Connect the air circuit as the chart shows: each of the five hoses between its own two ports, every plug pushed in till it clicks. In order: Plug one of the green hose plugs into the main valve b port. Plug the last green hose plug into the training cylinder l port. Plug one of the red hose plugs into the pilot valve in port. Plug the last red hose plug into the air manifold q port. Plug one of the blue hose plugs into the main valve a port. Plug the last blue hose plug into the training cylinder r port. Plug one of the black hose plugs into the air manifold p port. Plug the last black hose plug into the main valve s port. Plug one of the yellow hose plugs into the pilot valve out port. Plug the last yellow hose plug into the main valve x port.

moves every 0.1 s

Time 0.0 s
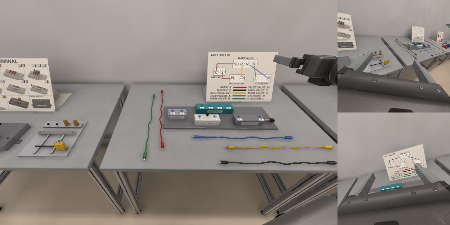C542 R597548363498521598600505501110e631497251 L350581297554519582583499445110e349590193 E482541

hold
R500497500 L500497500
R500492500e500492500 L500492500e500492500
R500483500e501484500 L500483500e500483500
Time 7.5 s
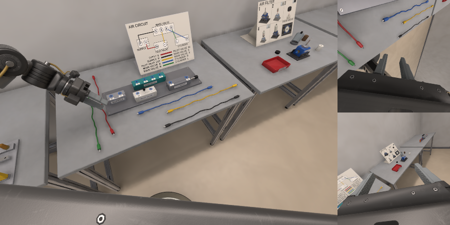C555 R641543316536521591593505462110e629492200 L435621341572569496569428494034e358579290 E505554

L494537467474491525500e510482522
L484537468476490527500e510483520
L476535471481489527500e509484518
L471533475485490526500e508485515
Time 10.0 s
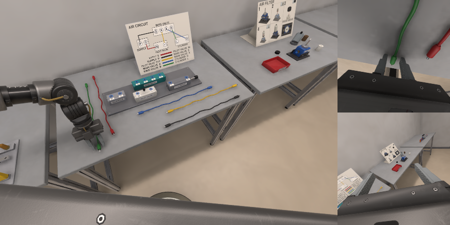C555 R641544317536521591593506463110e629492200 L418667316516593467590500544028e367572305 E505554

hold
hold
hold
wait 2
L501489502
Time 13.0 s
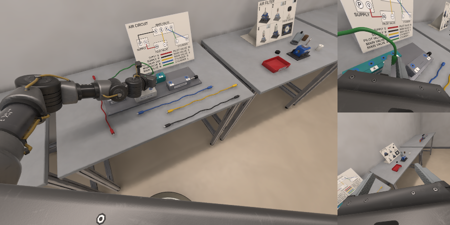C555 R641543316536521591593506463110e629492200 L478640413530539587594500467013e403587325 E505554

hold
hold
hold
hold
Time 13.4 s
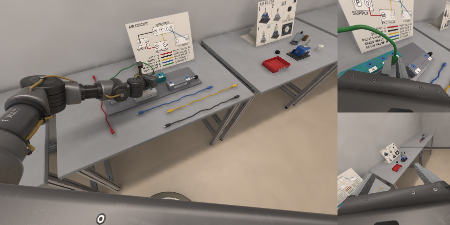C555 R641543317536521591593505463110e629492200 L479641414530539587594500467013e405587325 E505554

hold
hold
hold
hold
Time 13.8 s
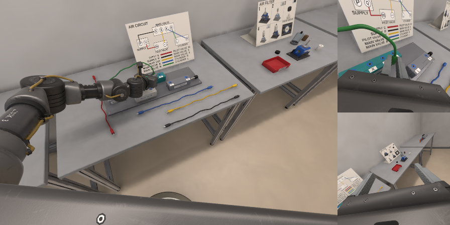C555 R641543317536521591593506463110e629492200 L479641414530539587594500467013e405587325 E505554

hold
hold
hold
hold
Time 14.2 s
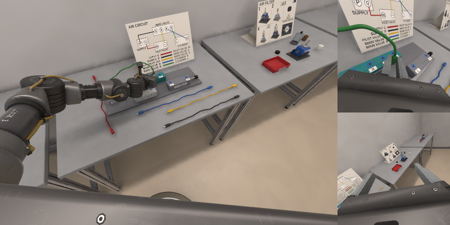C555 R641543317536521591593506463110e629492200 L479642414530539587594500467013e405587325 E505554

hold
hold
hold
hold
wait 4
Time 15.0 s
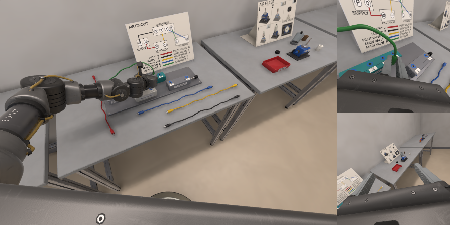C555 R641543317536521591593506463110e629492200 L479641414530539587594500467013e405587325 E505554

hold
L503501510
L507503520
L510504525
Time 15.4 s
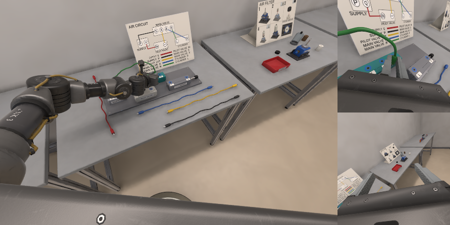C555 R641543317536521591593505463110e629492200 L481642419531539587594500467013e408588326 E505554

L511505526500500500500
L512506529
L512508531
L508509521
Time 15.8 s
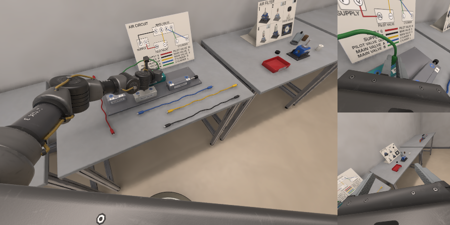C555 R641543316536521591593505462110e629492200 L485645431531539587594500467013e422590328 E505554

L503510508
L499509501
L499508499
L500508499
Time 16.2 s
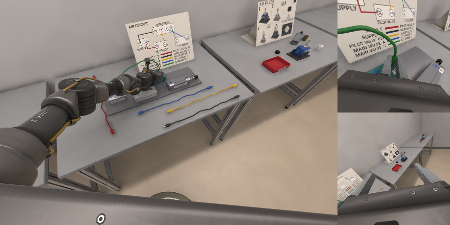C555 R641543317536521591593505463110e629492200 L485648432531539587594500467013e427593328 E505554

L500509500
L501512500
L501515500
L501516500
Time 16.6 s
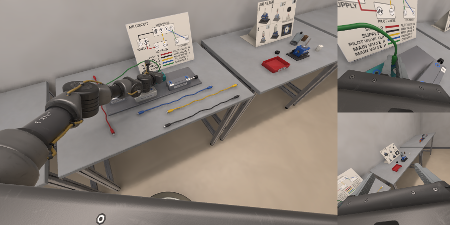C555 R641543317536521591593506463110e629492201 L485650433531537588594500467013e429595328 E505554

R500501502 L501517500
L501517500498501501500
hold
L502508500
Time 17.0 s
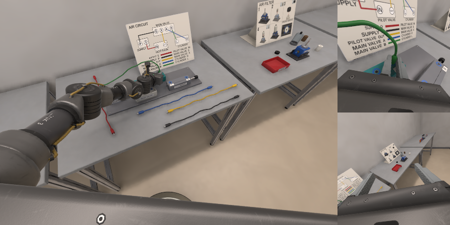C555 R641543316536521591593506463110e629493201 L485651433531536588594500467013e430596327 E505554

L501503500
L501502500
hold
R500499501 L501502500
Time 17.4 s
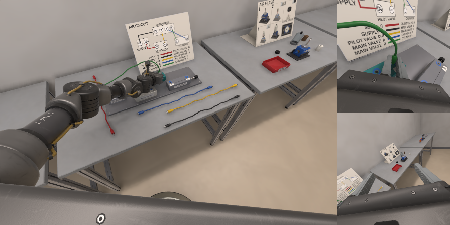C555 R641543316536521591593506463110e629492200 L485651432531538587594500467013e429595327 E505554

hold
hold
L501500500
L501498500
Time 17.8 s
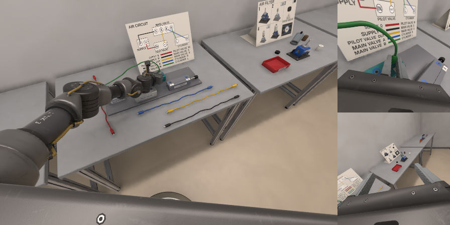C555 R641543317536521591593505463110e629492200 L485651432531538587594500467013e429595327 E505554

hold
hold
hold
R500500499 L500499500500500500512
L500500500500500500521
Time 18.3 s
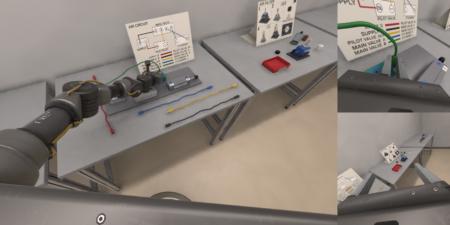C555 R641543317536521591593505463110e629492200 L485651432531539587594500467016e429595327 E505554

hold
hold
hold
L499499498
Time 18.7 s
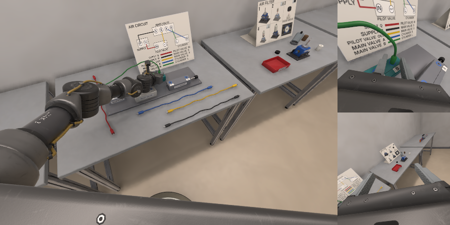C555 R641543317536521591593506463110e629492200 L485651432531539587594500466034e429595327 E505554

L496492491
L494482484
L491468478
L493457473500501501500e455469502
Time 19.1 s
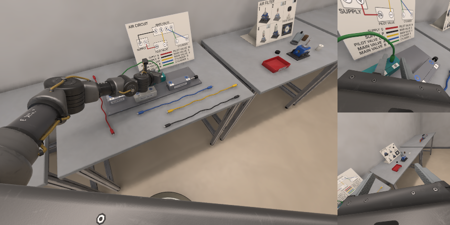C555 R641543317536521591593506463110e629492200 L483643425531539587594500467034e418590327 E505554

L499453469498507504500
L508458465496514509500
L515467458494521515500
L515476449493525520500
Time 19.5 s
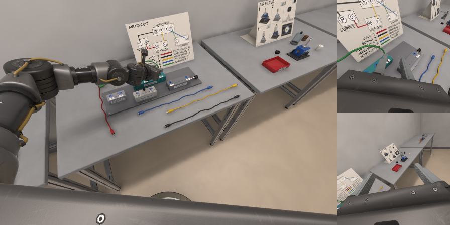C555 R641544317536521591593506463110e629492200 L486628409541548577585511448034e404575328 E505554

L506483442492526523500
L494488439492526525500
L479491439492524527500e484449497
L468493440493521528500
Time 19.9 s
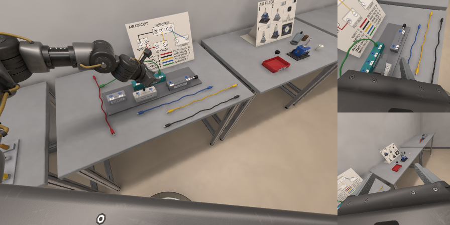C555 R641543317536521591593505463110e629492200 L483623386543570557555530422034e396558328 E505554

L459492444493518528500
L453493448493516527500
L447491453494514526500
L444491457495512526500
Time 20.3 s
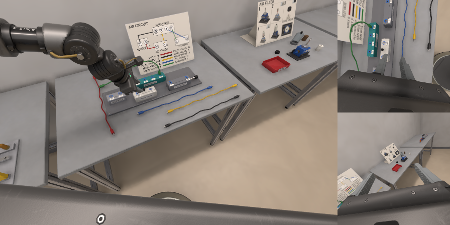C555 R641544317536521591593506463110e629492200 L464619365526586544525538411034e390541323 E505554

L447489464496509523500e492466488
L452489471497507520500e495471489
L460490478498505517500e496477491
L469492484498503513500e497484493
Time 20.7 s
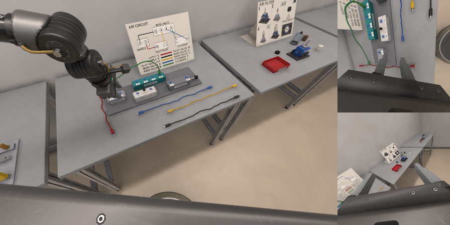C555 R641544317536521591593506463110e629492200 L448616355509591540508540409034e386530319 E505554

R500500500 L481495491499502508500e500490496
hold
hold
hold
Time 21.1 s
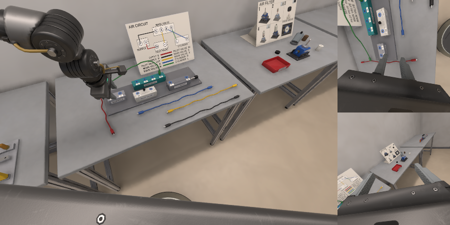C555 R641543317536521591593505463110e629492200 L443614353503592540504540408034e386528317 E505554

L500500500
hold
B500500494
B500500480
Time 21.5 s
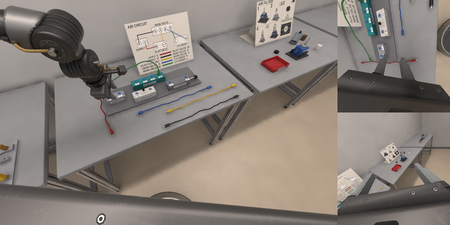C555 R641543317536521591593505463110e630492201 L443614353503592540504539408034e385527317 E505554

R501500499 L501500500 B500500464
B500500455
B500500457
R501500499 B500500470
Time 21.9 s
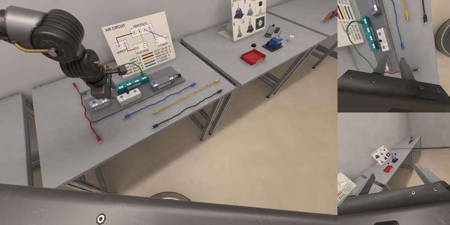C555 R641544316536521591593506463110e629492201 L443614353503592540504539408034e384528316 E505554

B501500488
R496499502 B508500499
L497501501 B520500502
R499501505 L499502503499500500500 B532500501
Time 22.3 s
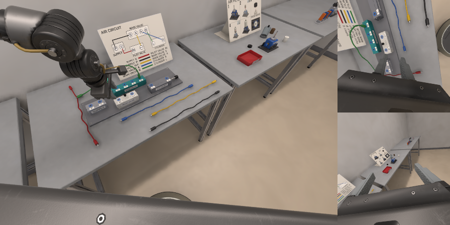C555 R641543317536520591593506463110e630492200 L444614354503592540504540408034e387528318 E505554

B543500500
B552500500
B558500500
B562500500
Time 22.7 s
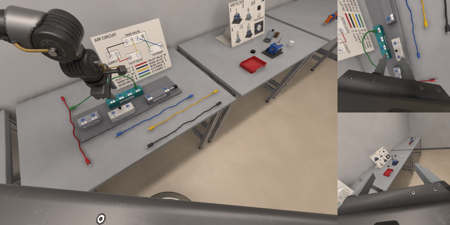C555 R641543317536521591593506463110e629492200 L443614353503592539504539408034e386527318 E505554

B563500500
B561500500
B558500500
B551500500
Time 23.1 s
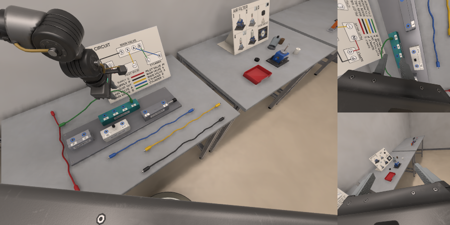C555 R641544316536521591593505463110e629492196 L443615353503592539504539408034e386527314 E505554

B543500500
B532500500
B519500500
B507500502
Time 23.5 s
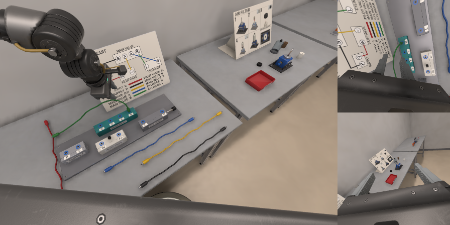C556 R641544316536521591593505463110e629492198 L443615352503592539504538408034e386527316 E505554

B501500510
B499500525
B499500541
R497500504 L497501502 B500500554
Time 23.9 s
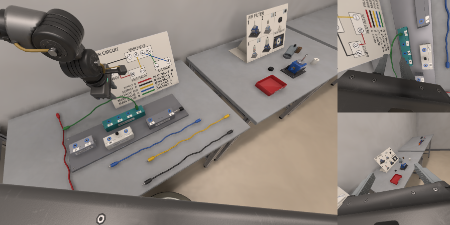C555 R641543317535521591593506463110e629492201 L443614353503592539504539408034e386527319 E505554

R497500505 B500500563
B500500567
B500500567
L500499498 B500500563
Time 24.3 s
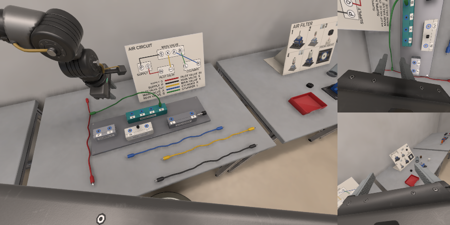C555 R641543317536521591593505463110e629492198 L443614353503592539504539408034e388527320 E505554

B500500554
B500500542
R501501500 B500500528
L501500500 B500500511
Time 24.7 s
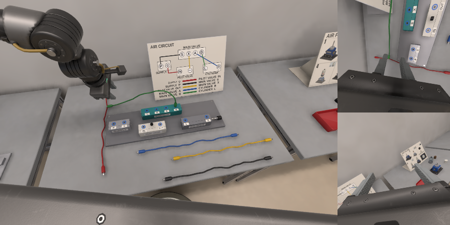C555 R641543317536521591593505462110e629492200 L443614353503592539504539408034e386527317 E505554

R502500497 L503499500
hold
hold
hold
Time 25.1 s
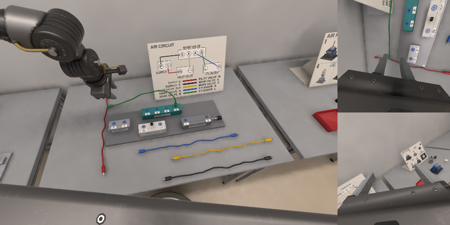C555 R641544317536521591593506463110e629492200 L443614353503592539504539408034e386527318 E505554

hold
hold
hold
L500500499
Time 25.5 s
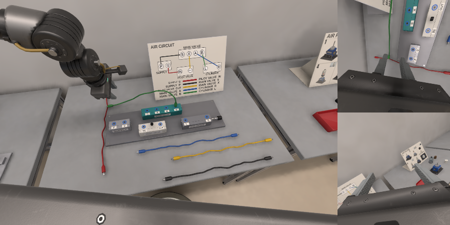C555 R641543317536521591593506463110e629492200 L443614353503592539504539408034e386527318 E505554

hold
hold
L494506506499500500500
L487513512497501501500
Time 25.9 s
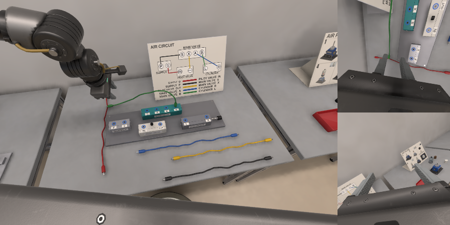C555 R641543317536521591593506463110e629492200 L442616354503592538503538408034e385528318 E505554

L480520518493502503500
L475525523489504504500
L471531528484505505500
L468535529482506506500
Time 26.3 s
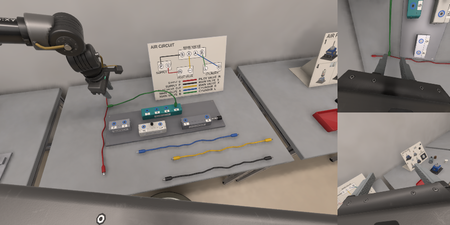C555 R641543317536521591593505463110e629492200 L432627364499598521496521402034e384535319 E505554

L469537528482507506500
L472536526484506505500
L477534522489504503500
L482531517494502502500
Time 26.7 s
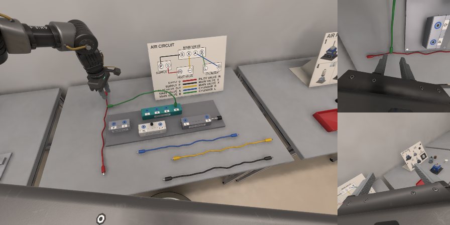C555 R641544317536521591593506463110e629492200 L421641373494600502489501401034e394543326 E505554

L488527511
L492521507
L496512503
hold
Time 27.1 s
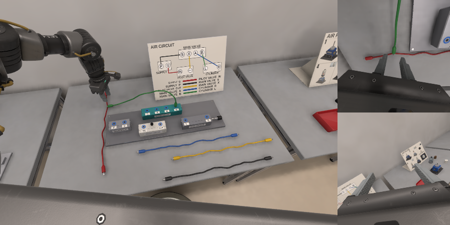C555 R641543317536521591593505463110e629492200 L418648376493600501488500401034e398550328 E505554

hold
hold
hold
hold
L500512500500497503500
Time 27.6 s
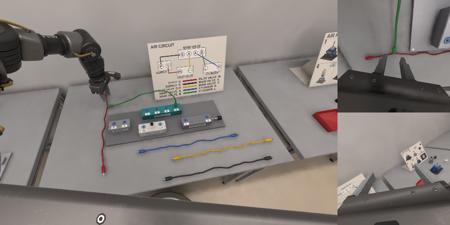C555 R641543317536521591593506463110e629492200 L418648376493600501489500401034e397550328 E505554

L500525499500494507500
L499535498500492509500
L499534500501492508500
L499529500501495505500
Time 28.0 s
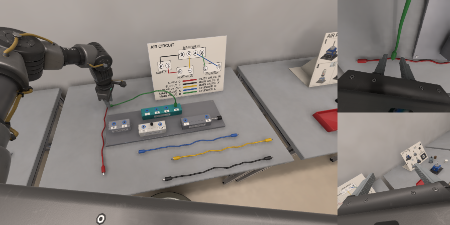C555 R641543317536521591593506463110e629492200 L418660376483599500498499400034e404558331 E505554

L498521500
L498511499
L499504499
hold
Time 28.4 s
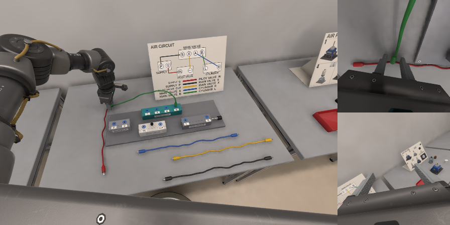C555 R641543317536521591593505463110e629492200 L418665376482598500499500400034e407562331 E505554

L500500500500500500466
hold
L500500500
hold
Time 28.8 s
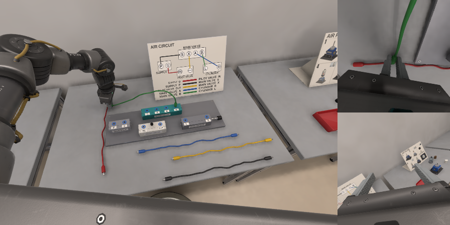C555 R641543317536521591593506463110e629492200 L418665376482598500499500400014e407562331 E505554

hold
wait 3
L507491497
L516482493
L525471489501499499500
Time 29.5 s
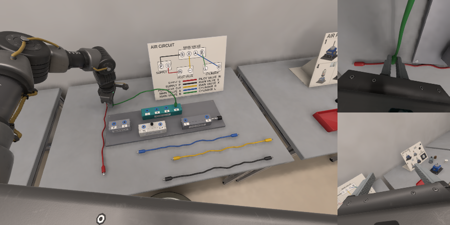C555 R641543317536521591593505463110e629492200 L421662375482598500499500400014e407560331 E505554

L532464485502498496500e492471498
L539459482505495488500
L545458480508493480500
L549461479510491474500
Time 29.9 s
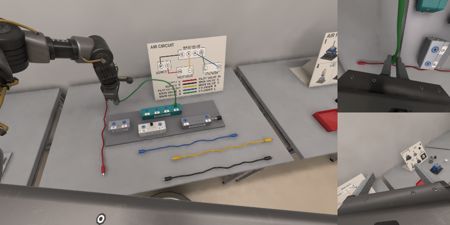C555 R641544317536521591593506463110e629492200 L435647368495600507506507400014e397549328 E505554

L551466478510490470500
L554472478509490468500
L557477477509491467500
L560484476508491467500
